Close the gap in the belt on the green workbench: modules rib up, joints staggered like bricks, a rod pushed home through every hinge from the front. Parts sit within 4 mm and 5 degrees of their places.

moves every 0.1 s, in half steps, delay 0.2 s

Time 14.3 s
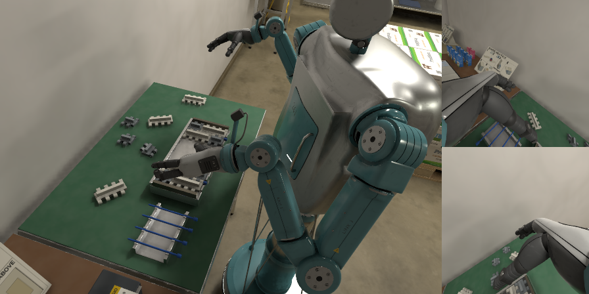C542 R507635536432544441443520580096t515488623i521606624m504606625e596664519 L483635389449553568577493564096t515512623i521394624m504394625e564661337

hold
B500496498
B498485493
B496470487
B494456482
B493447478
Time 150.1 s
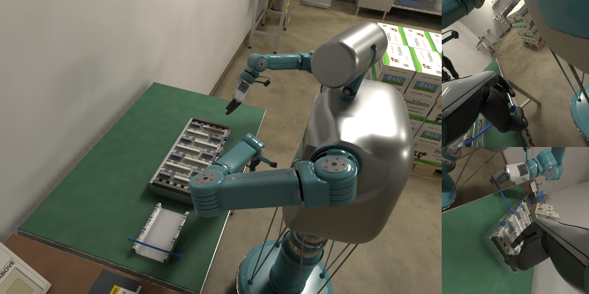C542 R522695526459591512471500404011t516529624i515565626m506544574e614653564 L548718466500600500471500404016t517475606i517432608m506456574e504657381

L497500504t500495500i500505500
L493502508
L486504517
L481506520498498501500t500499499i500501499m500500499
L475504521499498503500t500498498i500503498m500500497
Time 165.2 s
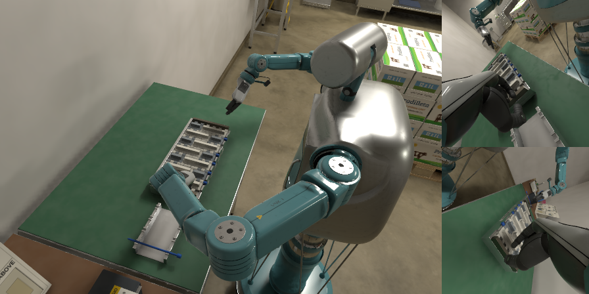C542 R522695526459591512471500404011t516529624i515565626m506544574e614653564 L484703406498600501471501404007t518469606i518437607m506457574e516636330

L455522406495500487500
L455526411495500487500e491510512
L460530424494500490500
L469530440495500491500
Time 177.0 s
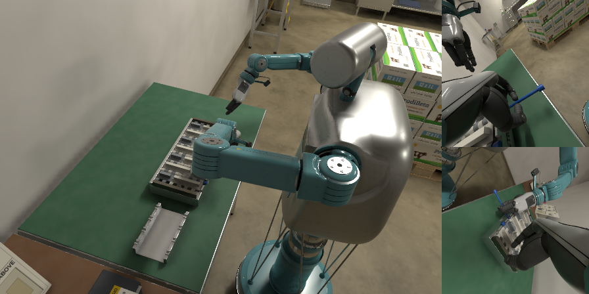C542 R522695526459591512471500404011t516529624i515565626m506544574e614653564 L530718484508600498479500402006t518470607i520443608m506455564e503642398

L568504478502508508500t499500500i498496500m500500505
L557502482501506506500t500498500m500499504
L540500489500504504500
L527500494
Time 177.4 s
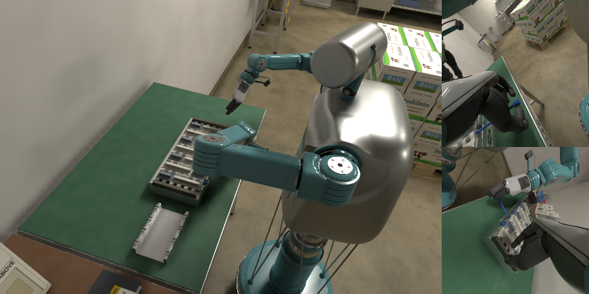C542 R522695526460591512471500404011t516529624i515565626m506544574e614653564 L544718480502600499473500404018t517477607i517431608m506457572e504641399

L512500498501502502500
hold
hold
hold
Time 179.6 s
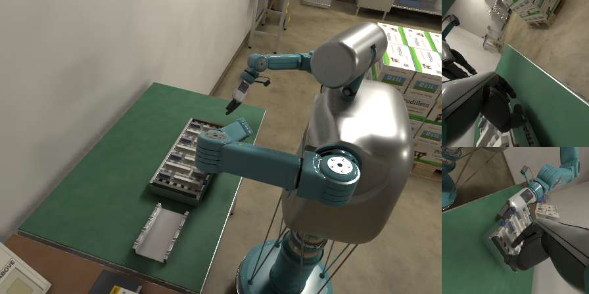C542 R522695526459591512471500404011t516529624i515565626m506544574e614653564 L523717491467594510471500404008t517470606i518436608m506456574e505641402

L490500503
hold
Li499500500
hold
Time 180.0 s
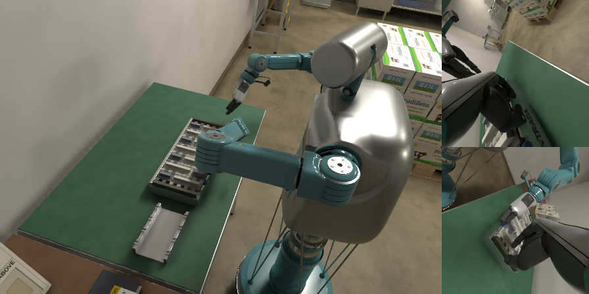C542 R522695526459591512471500404011t516529624i515565626m506544574e614653564 L519717492464593511471500404008t517470606i518436608m506456574e505642402

hold
L500496500t499507501i498493500
L502490499t499512501i497486500
L505478497t498514502i496480501e497480499
L510468492t499511501i497482500e496470497
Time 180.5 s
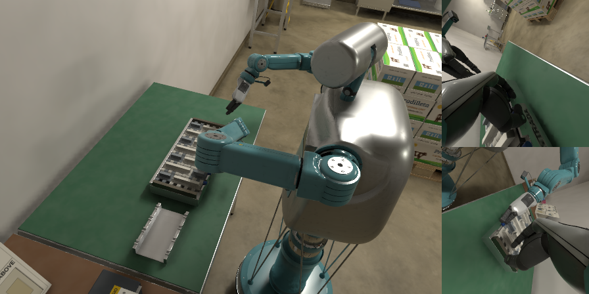C542 R522695526459591512471500404011t516529624i515565626m506544574e614653564 L519717492464593511470500405009t517470606i518436607m506456574e505641402

L506452485t499506501i497488501
L497442474i500501500
L485442456i501506501
L476450440
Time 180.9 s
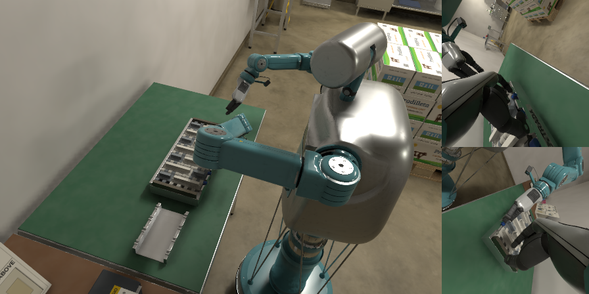C542 R522695526459591512471500404011t516529624i515565626m506544574e614653564 L521710490464593511471500404034t516485608i515415608m506456574e504636401

L468462422
L461476409499500503500i500501500
L458482404e499470402
L460486403e507466400
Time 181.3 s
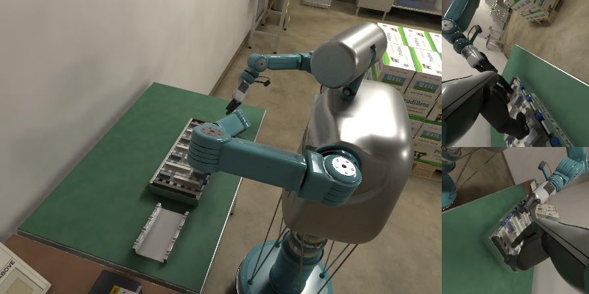C542 R522695526459591512471500404011t516529624i515565626m506544574e614653564 L515699475463592511471500404032t515485608i516420609m506456574e501625382

L460486403e515464398
L458486404500500500500e522468403
L464486415e524468416
L470488430498498501500e526472435
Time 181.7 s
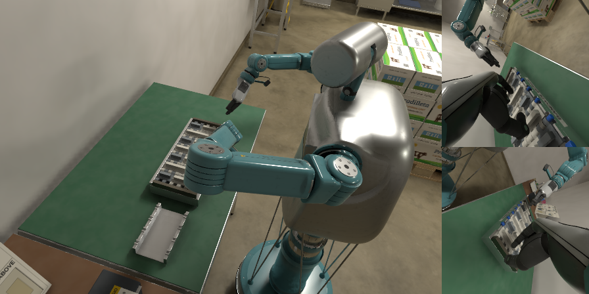C542 R522695526459591512471500404011t516529624i515565626m506544574e614653564 L507696457462592511471500404032t515485608i516421609m506456574e502620365

L477492451
L487498468
L492498486500500500500
hold
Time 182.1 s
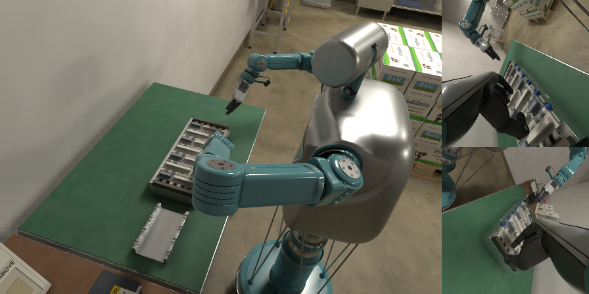C542 R523695526459591512471500404011t516529624i515565626m506544574e614653564 L500693442462592511471500404032t515485608i516421609m506456574e507615351

L500500500
hold
hold
hold
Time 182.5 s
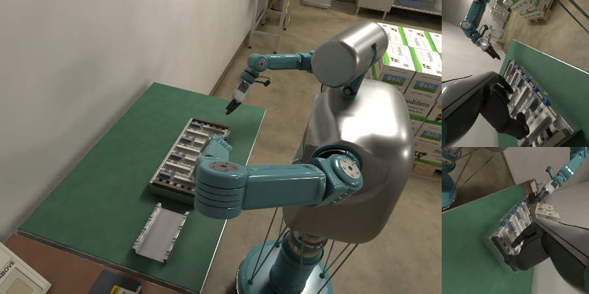C542 R522695526460591512471500404011t516529624i515565626m506544574e614653564 L499693440462592511471500404032t515485608i516421609m506456574e508614349

hold
hold
hold
hold
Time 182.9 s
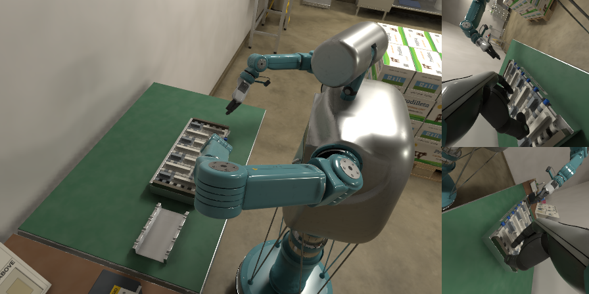C542 R522695526459591512471500404011t516529624i515565626m506544574e614653564 L499693440462592511471500404032t515485608i516421609m506456574e508614349

hold
hold
hold
hold
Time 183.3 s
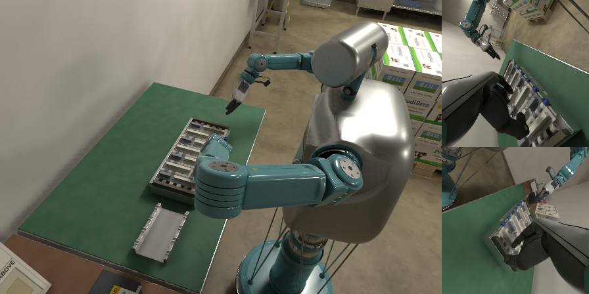C542 R522695526459591512471500404011t516529624i515565626m506544574e614653564 L499693440462592511471500404032t515485608i516421609m506456574e508614349

done
